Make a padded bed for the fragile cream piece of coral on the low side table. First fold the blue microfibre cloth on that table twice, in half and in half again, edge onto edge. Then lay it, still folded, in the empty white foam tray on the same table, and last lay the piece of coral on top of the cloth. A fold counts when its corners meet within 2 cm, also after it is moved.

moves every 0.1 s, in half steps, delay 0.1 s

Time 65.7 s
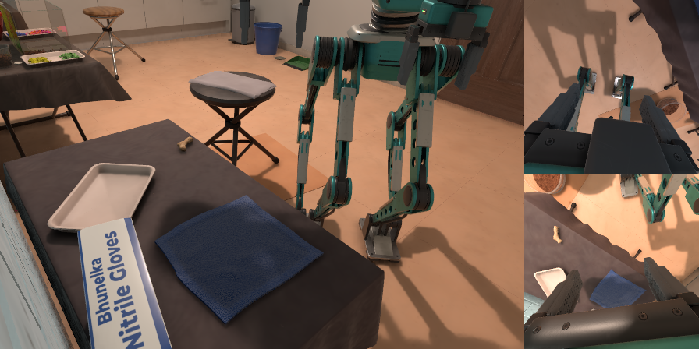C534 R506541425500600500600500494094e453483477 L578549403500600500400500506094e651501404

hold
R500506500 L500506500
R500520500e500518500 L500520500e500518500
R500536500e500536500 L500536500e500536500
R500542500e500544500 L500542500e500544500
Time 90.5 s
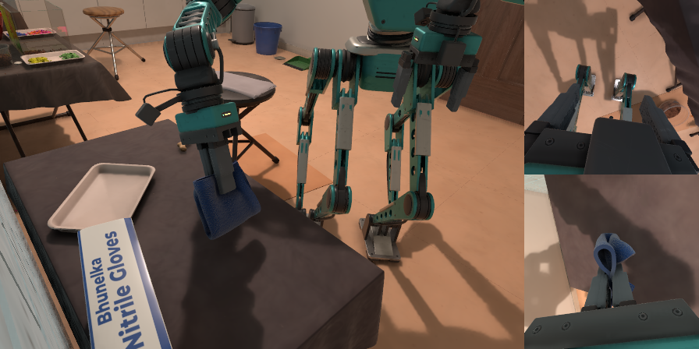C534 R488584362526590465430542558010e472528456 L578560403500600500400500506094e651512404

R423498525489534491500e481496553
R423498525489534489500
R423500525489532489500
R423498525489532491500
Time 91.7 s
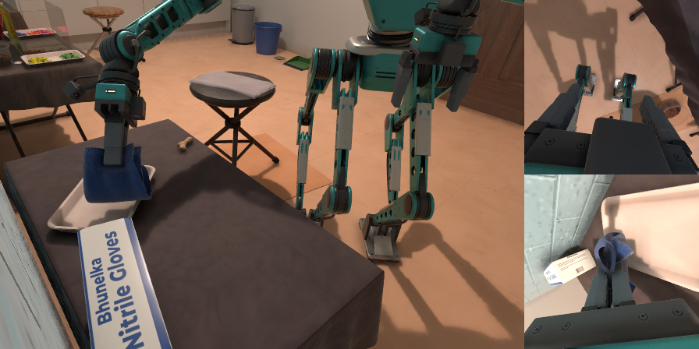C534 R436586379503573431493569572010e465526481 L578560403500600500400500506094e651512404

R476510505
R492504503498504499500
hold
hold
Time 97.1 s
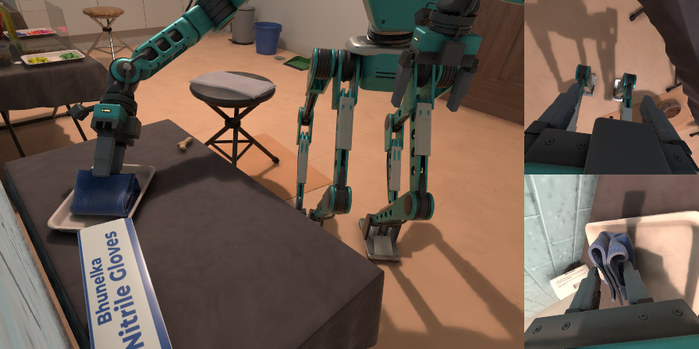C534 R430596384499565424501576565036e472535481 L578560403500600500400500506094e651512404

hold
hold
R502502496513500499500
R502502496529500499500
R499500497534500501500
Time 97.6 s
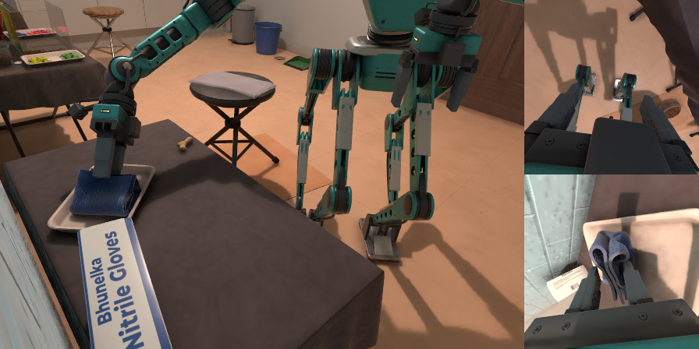C534 R430597383499570428501572570036e471533480 L578560403500600500400500506094e651512404

R499502497534500501500
R499504497535500499500
R498504499535500499500
R498504499535500499500
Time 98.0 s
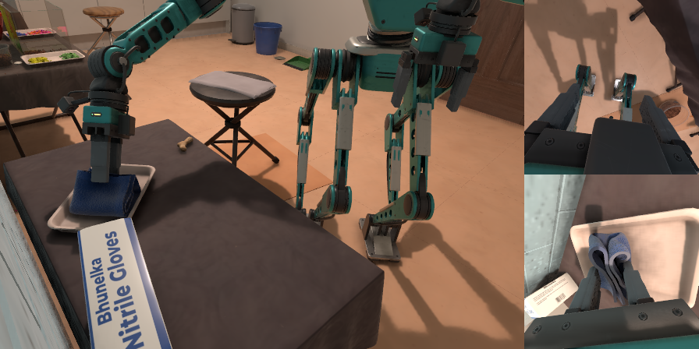C534 R430597383500586449501551586036e466526472 L578560403500600500400500506094e651512404

R500502500535500499500
R501504498534500501500
R500504500532500500477
R500502504522500500500
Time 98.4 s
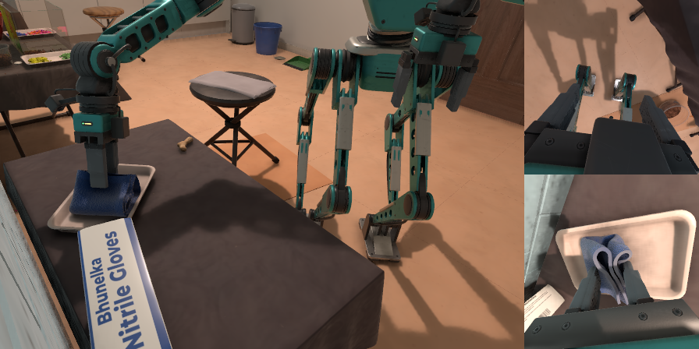C534 R430598383500596473501527596036e467523459 L578560403500600500400500506094e651512404

R501500509
R500502511
R502504512
R501502507
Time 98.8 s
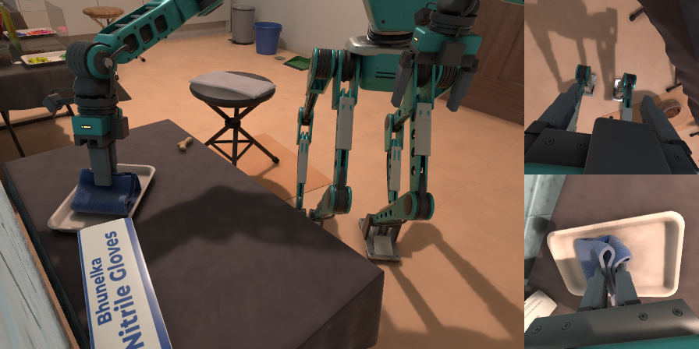C534 R430598385500598479501521598014e468522455 L578560403500600500400500506094e651512404

R499500502500500500497
hold
hold
hold
R500484489485500500500
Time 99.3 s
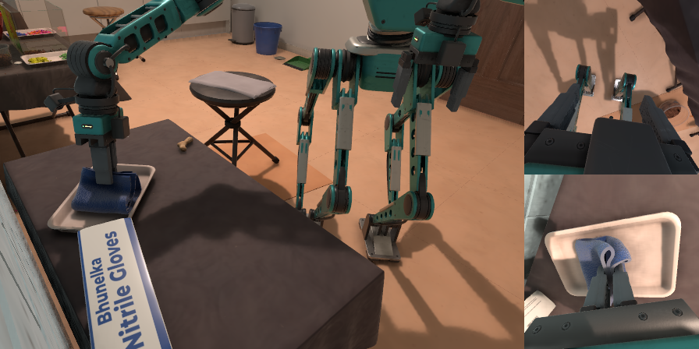C534 R430599385500598480502520598012e468522456 L578560403500600500400500506094e651512404

R500466478472500499500
R499462480468500500500
R500468483465500501500
R502488501463500500500
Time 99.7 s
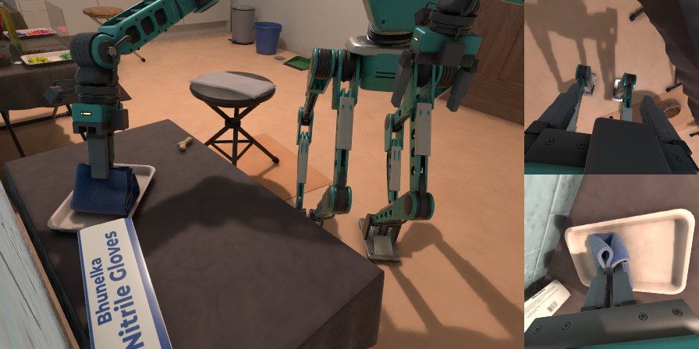C534 R430593382499593464502536593012e465522464 L578560403500600500400500506094e651512404

R502508516461500499500
R501522524463498500500
R500526526468500500500e525538551
R500528526470500499500e533546541
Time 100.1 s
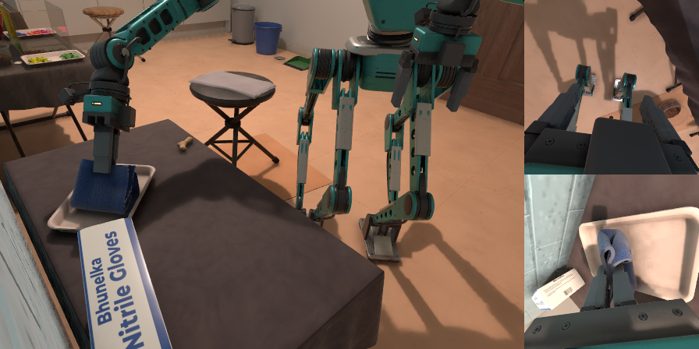C534 R430593384499580439501561580012e464524478 L578560403500600500400500506094e651512404

R498530525472500499500
R498528521476500501500
R500524515480500501500
R501514507488500502500
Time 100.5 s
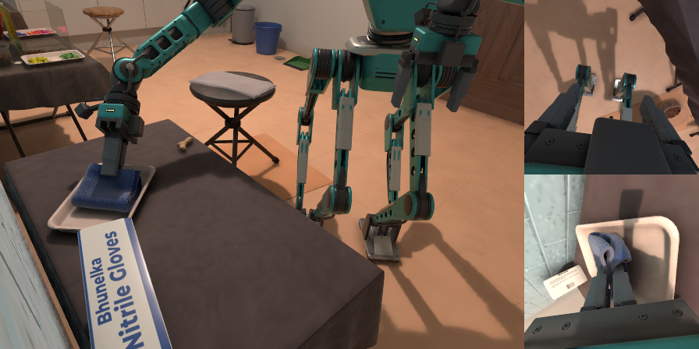C534 R430599390499565424501576565012e472534485 L578560403500600500400500506094e651512404

R502506501
hold
hold
R500500500
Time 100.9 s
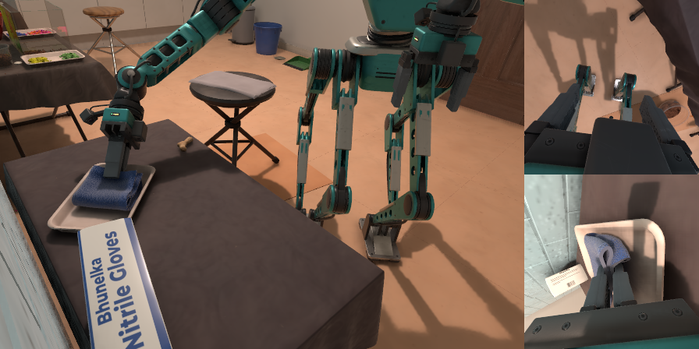C534 R430601391499561421501579561012e475537485 L578560403500600500400500506094e651512404

hold
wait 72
R500500500500500500519
hold
hold
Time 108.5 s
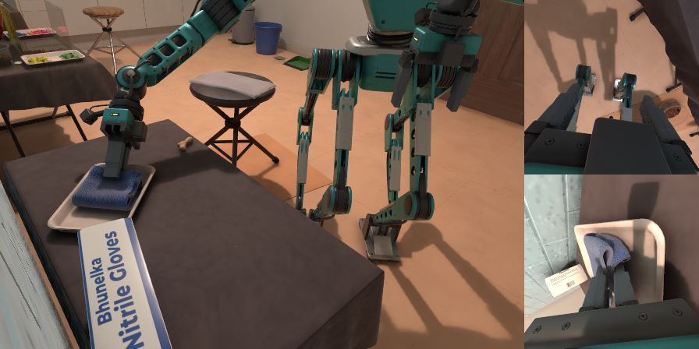C534 R430601391499561421501579561018e475537485 L578560403500600500400500506094e651512404

hold
hold
R500492511
R500480526
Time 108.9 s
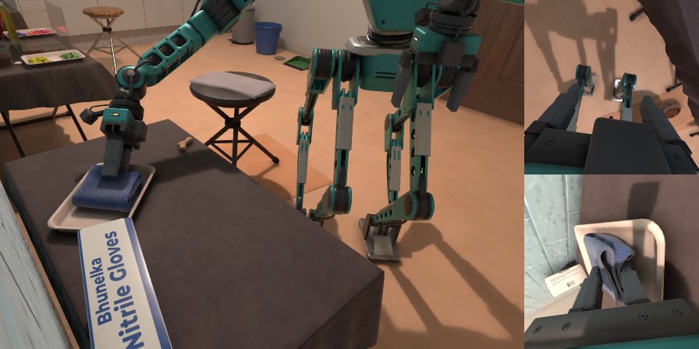C534 R430601391499561421501579561031e475537485 L578560403500600500400500506094e651512404

R500470537
R502468538502498501500
R505472535507490505500
R509478530514482508500
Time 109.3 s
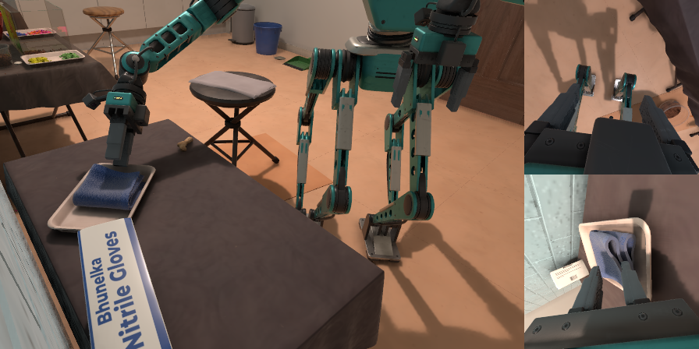C534 R431595399499563422499578563031e472533495 L578560403500600500400500506094e651512404

R512482524516480509500
R510486517511482509500
R507492509507488505500
R503498503504496502500
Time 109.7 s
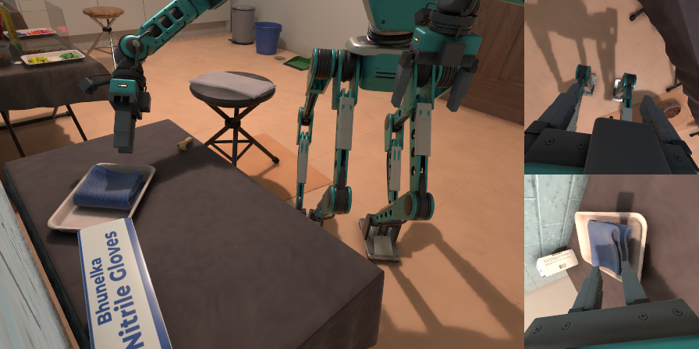C534 R433591403505570428486572569031e468525499 L578560403500600500400500506094e651512404

hold
hold
R502508494511502500500
R507516488522504498503
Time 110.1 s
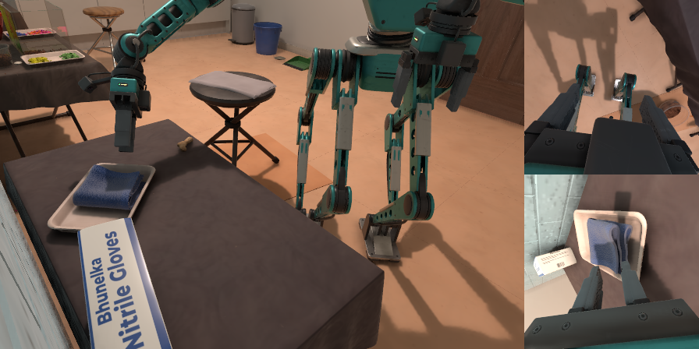C534 R433592404505572430485570570031e467524500 L578560403500600500400500506094e651512404

R510516485529504499500
R512520487530506499505
R510520487532506500500
R508520486533506498500
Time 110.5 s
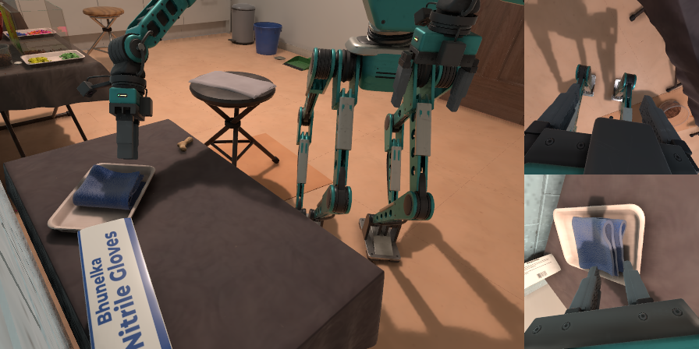C534 R435596400503585447488553584036e461518491 L578560403500600500400500506094e651512404

R506518490531506498500
R507518492527506498500
R507520494515504500500
R504524495
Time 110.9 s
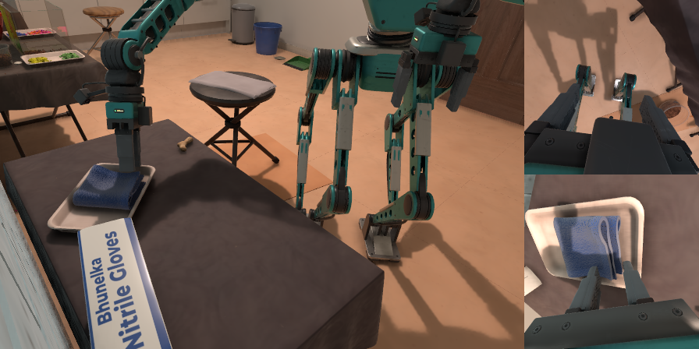C534 R437600398503594466493534594036e461518480 L578560403500600500400500506094e651512404

R503528497502500501500
R501524498500500500492
R502514496496500498500
R499502491492500499482
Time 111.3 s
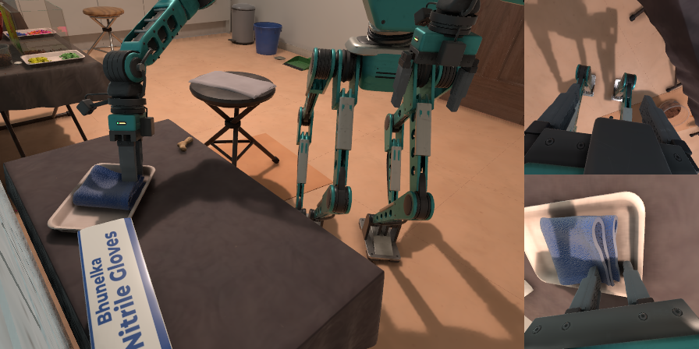C534 R437605398503595468493533594036e463522477 L578560403500600500400500506094e651512404

R499500491491500501500
R501500492491500501490
R502498490494500500491
R502498490
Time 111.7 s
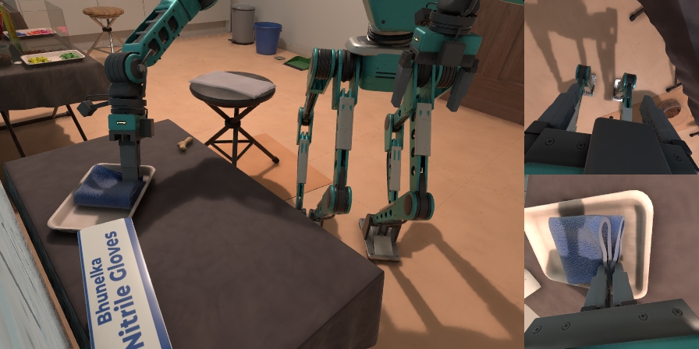C534 R437605396503592461493539592011e464523478 L578560403500600500400500506094e651512404

hold
hold
hold
R502488496504500500500
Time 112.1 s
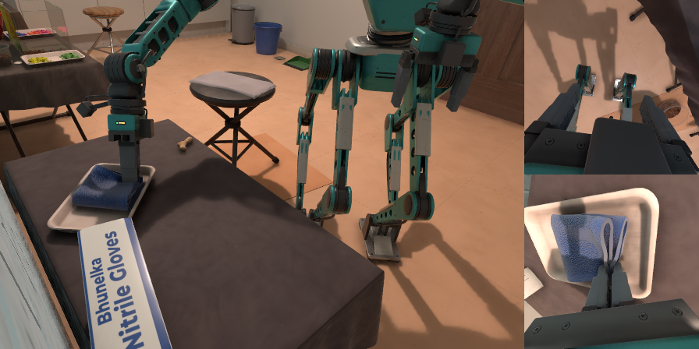C534 R438604394503592461493540592009e464523477 L578560403500600500400500506094e651512404

R503478493511502500500
R505474489513504501500
R509478489513504501500
R510488485513506501500
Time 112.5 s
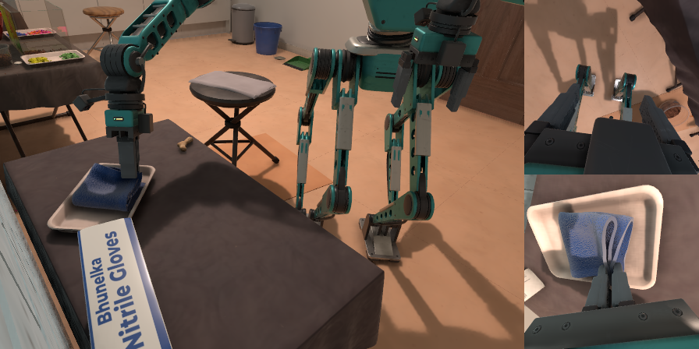C534 R438600393502595467495533594009e463521475 L578560403500600500400500506094e651512404

R510500485514508502500
R507510492513506501500
R504518500511504500500
R500520506
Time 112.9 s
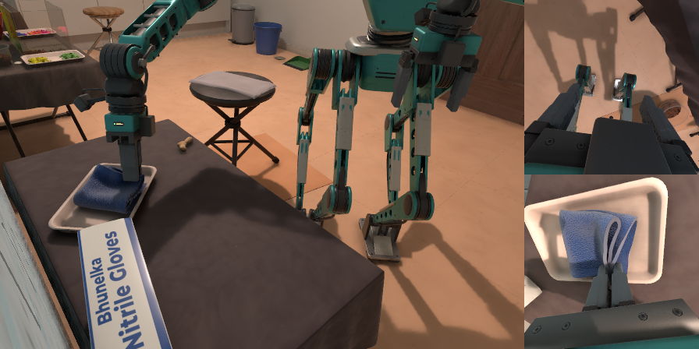C534 R440601391500597477499523597009e464522469 L578560403500600500400500506094e651512404

R499518508503500499500
hold
R499504502
R500502500
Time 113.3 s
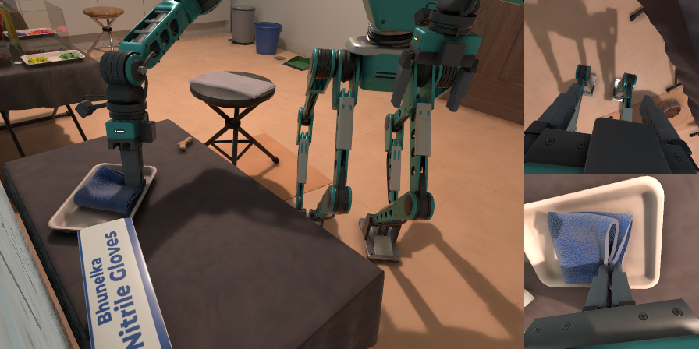C534 R440603392501598479499521598009e465524467 L578560403500600500400500506094e651512404

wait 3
R500502504500500500513
R501502509500500500524
R499502513
R499498513
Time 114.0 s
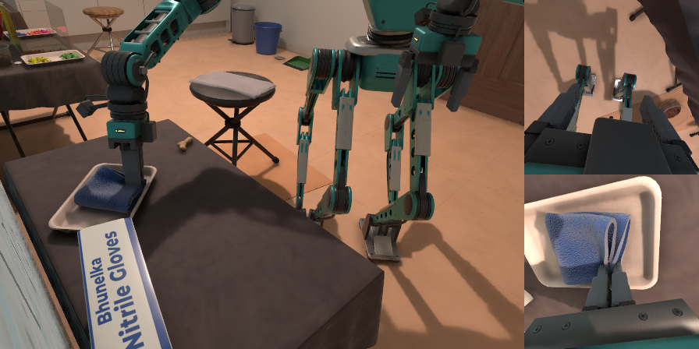C534 R440604393500598479499521598009e465524468 L578560403500600500400500506094e651512404

R501482509
R499466508502498501510
R495460511501490503500
R497464514503482503507
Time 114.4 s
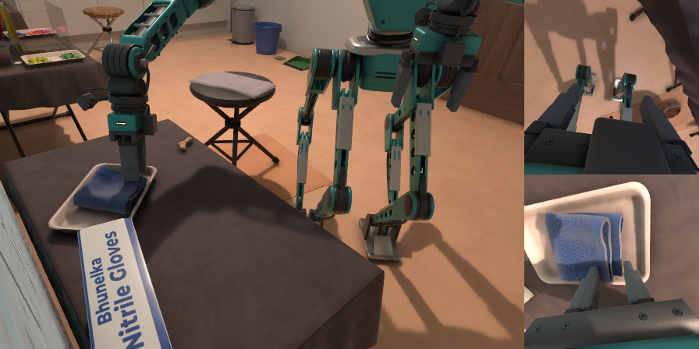C534 R440600395500598479499521598037e463521472 L578560403500600500400500506094e651512404

R495468517504474502500
R494472519506470502504
R495476517505474504500e493484512
R497482514503480503500
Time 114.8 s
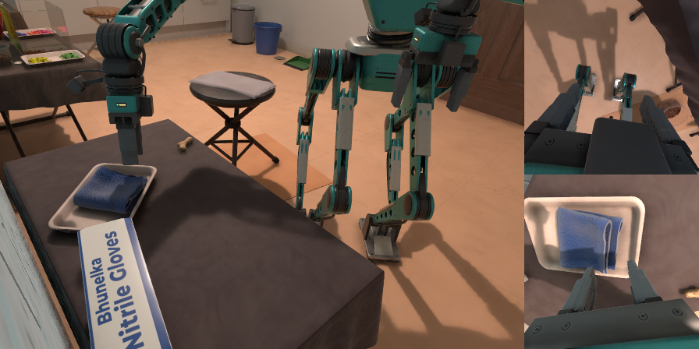C534 R439593399502598482481518596048e459514475 L578560403500600500400500506094e651512404

hold
R499498502
R500500500500500500500
hold
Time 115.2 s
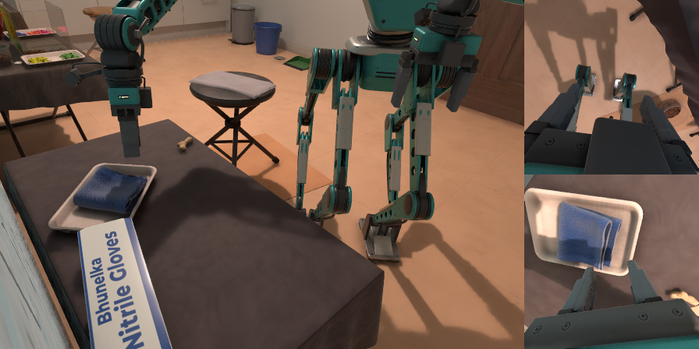C534 R439590401502599483472516595048e459513476 L578560403500600500400500506094e651512404

R499502497500502500475
R499510491498510499500
R500518485495518496500
R502524479493524495500
R502526475493528497500
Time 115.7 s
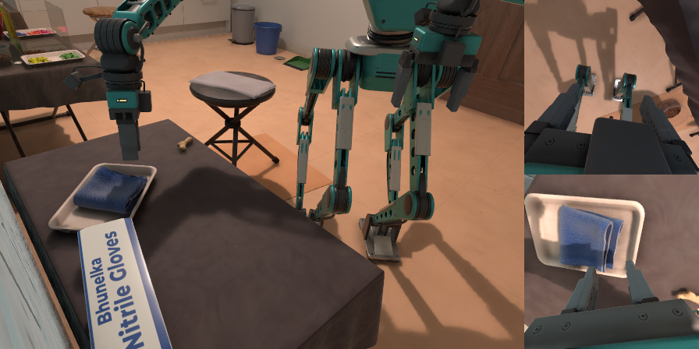C534 R438592399502598482479518596038e460515475 L578560403500600500400500506094e651512404

R501526477493528497500
R500526478494526498500
R501524487496516498500
R501524492498506499500
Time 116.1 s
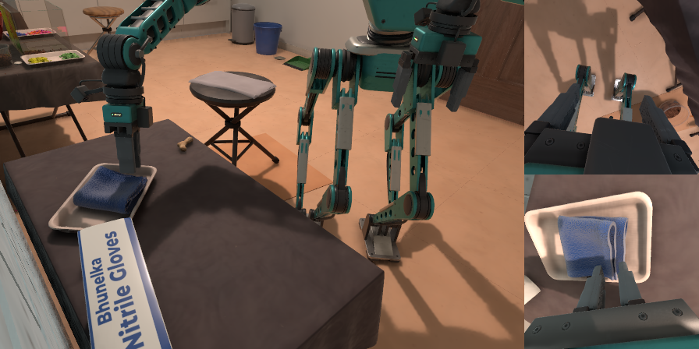C534 R439597394500597477497523597023e463521472 L578560403500600500400500506094e651512404

R499524497
R501522498500500500491
R502512496497500501500
R500502494496500500490
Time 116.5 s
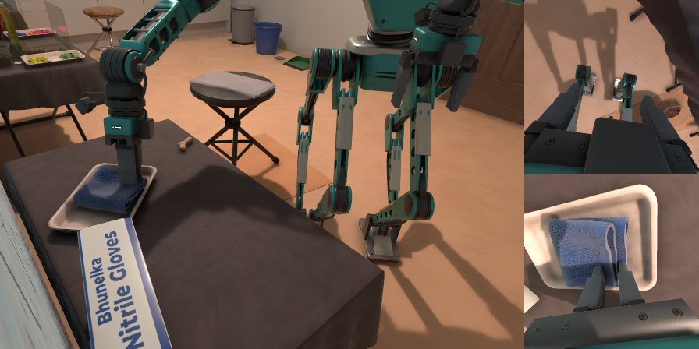C534 R439603393500597476502524597023e465524469 L578560403500600500400500506094e651512404

R499498493496500500500
R498498495496500500493
hold
hold
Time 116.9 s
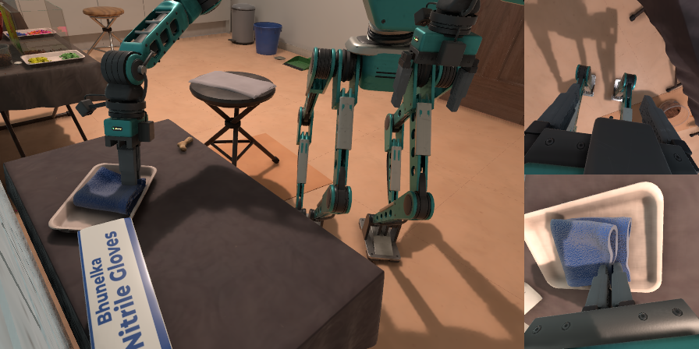C534 R439603391499596473502527596005e465524470 L578560403500600500400500506094e651512404

hold
R499490502498500499500
R500482504
R500488511496500500500
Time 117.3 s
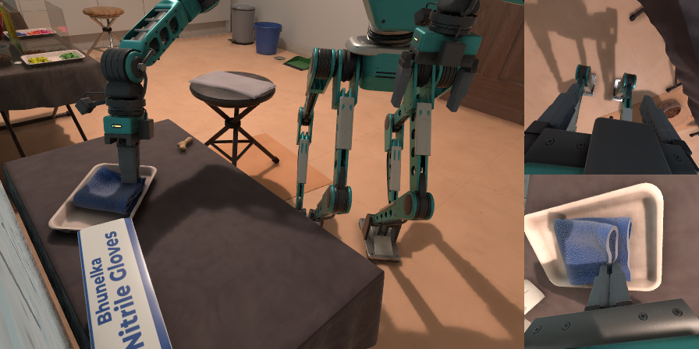C534 R438602391499596472502528596005e465523471 L578560403500600500400500506094e651512404

R498498514
R498506510500500500500
R500512504504500500513
R500510504507500499500
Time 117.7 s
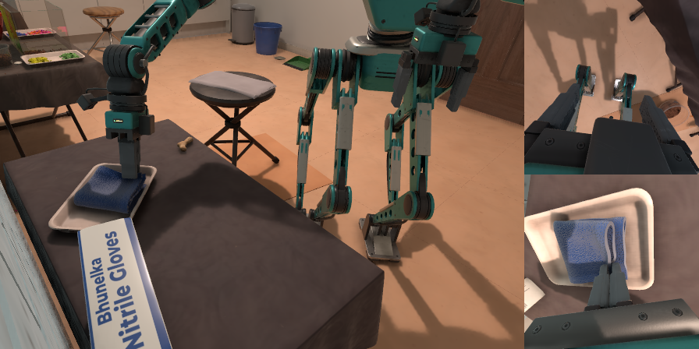C534 R438602394499596471502529596005e463522474 L578560403500600500400500506094e651512404

R499506508506500500520
R501502509504500500500
R500498511504500500500
R500480511
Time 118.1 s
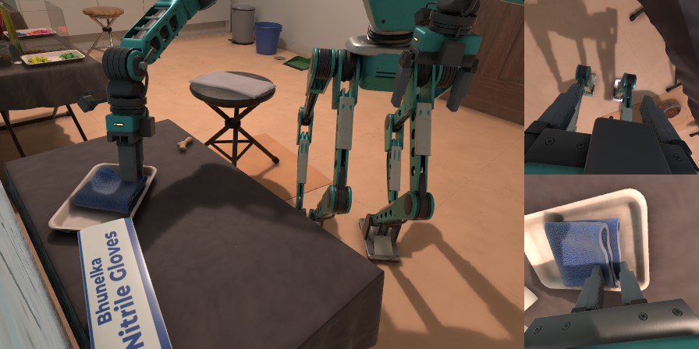C534 R438603395500597475502525597026e464522473 L578560403500600500400500506094e651512404

R501464509502498501507
R500462511502490501500
R501468513503480503509
R502474516505474504500
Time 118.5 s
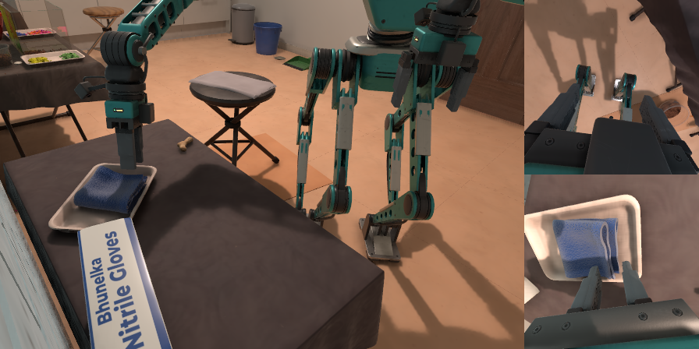C534 R438596398500597477497523597038e461518476 L578560403500600500400500506094e651512404

R500476515505470504506
R499480513506474502500
R500484511504480502500
hold
